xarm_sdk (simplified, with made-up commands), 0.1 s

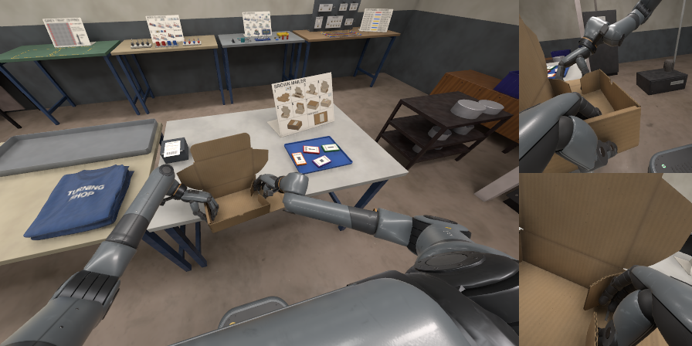R 543 -128 834, 3 37 -93, 99 13 9, 34, tips 17 21 123, 26 72 125, 6 72 124, -15 72 121. L 481 93 831, -52 -16 -84, -11 99 -12, 3, tips 20 -38 122, 24 -58 123, 6 -57 122, -13 -57 120. Base. Head -14 49. Camera 121 -21 1460, 64 -16 -75, -25 -97 0
right.set_servo_cartesian([542.9, -128.1, 834.2, 174.6, -21.3, 99.2])
right.set_gripper_position(301)
right.move_thumb(17.0, 21.3, 123.4)
right.move_index(25.8, 72.0, 124.7)
right.move_middle(5.6, 71.8, 124.5)
right.move_ring(-14.9, 72.4, 121.0)
left.set_servo_cartesian([480.7, 93.1, 830.9, -171.5, -32.0, -178.2])
left.set_gripper_position(29)
left.move_thumb(19.8, -37.8, 122.2)
left.move_index(24.5, -57.7, 123.3)
left.move_middle(5.6, -57.5, 122.0)
left.move_ring(-13.4, -56.5, 119.9)
base.move(0.0, 0.0, 0.0)
head.move(-14.4, 48.8)

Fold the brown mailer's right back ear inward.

right.set_servo_cartesian([558.2, -106.6, 827.3, 167.7, -21.0, 101.7])
right.set_gripper_position(300)
right.move_thumb(17.9, 21.2, 123.2)
right.move_index(25.7, 71.6, 125.4)
right.move_middle(5.6, 71.7, 124.4)
right.move_ring(-15.2, 72.3, 121.0)
left.set_servo_cartesian([476.7, 95.0, 819.3, -171.8, -35.6, -177.9])
left.set_gripper_position(0)
left.move_thumb(21.8, -68.5, 106.1)
left.move_index(23.3, -41.6, 116.3)
left.move_middle(5.6, -53.5, 119.7)
left.move_ring(-13.5, -54.9, 119.3)
